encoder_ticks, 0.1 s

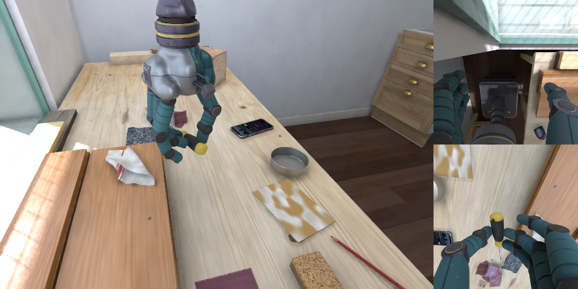R joints -71 -46 -122 96 -65 51 -45, 260 -846 136, 0 -3 -100, 94 33 -1, 27, tips 0 -50 236, 37 41 237, 0 5 230, -37 2 229. L joints -35 52 -15 97 -10 42 123, 646 -92 237, 0 0 -100, 0 -100 0, 202, tips 0 120 232, 37 -117 234, 0 -117 234, -37 -117 234. Torso joints 173. Camera 317 -334 480, -22 -79 -58, -97 26 2
1237,1526,663,3143,1307,2634,1541,27,0,-50,236,37,41,237,0,5,230,-37,2,229,1654,2635,1882,3147,1933,2522,3444,202,0,120,232,37,-117,234,0,-117,234,-37,-117,234,173

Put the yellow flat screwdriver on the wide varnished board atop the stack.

1211,1546,657,3199,1302,2615,1659,12,0,-41,235,37,41,237,0,-5,225,-37,-4,226,1654,2634,1882,3147,1933,2522,3444,202,0,120,232,37,-117,234,0,-117,234,-37,-117,234,173
